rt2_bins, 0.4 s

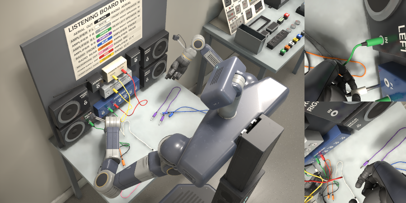R 466 -169 293, -12 94 -31, 44 -23 -87, 12, tips 17 27 107, 17 66 108, 6 43 74, -10 40 66, -21 39 60. L 577 111 97, 53 -73 -43, 2 -50 87, 1, tips 17 -34 106, 19 -56 108, 6 -45 63, -10 -43 55, -22 -42 50. Base. Camera -272 718 1571, 42 -45 -79, -71 -70 2

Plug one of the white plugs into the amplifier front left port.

0 128 128 128 128 128 128 223 128 128 128 128 128 128 128 128 128 128 128 128 128 128 128 133 129 128 144 143 121 255 128 128 128 128 128 128 128 128 128 128 128 128 128 128 128 128 128 128
